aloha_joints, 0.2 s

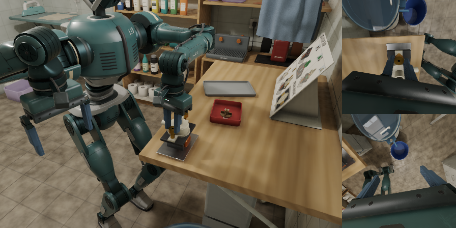R joints 114 75 -90 107 -77 110 -145, 381 -381 214, 0 0 -100, 0 -100 0, 110. L joints 96 -2 -89 74 96 -92 -14, 453 -86 112, 0 -1 -100, -100 -2 0, 26. Torso joints 360. Base. Camera 857 -560 560, -55 64 -54, 76 65 0
[1.675, -0.029, -1.560, 1.283, 1.668, -1.600, -0.240, 0.23, 1.991, 1.315, -1.573, 1.875, -1.338, 1.922, -2.539, 1.00, 0.360, 0.000, 0.000, 0.000]

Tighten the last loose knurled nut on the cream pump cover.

[1.667, -0.030, -1.549, 1.283, 1.651, -1.617, -0.788, 0.16, 1.992, 1.313, -1.572, 1.875, -1.338, 1.923, -2.537, 1.00, 0.359, 0.000, 0.000, 0.000]
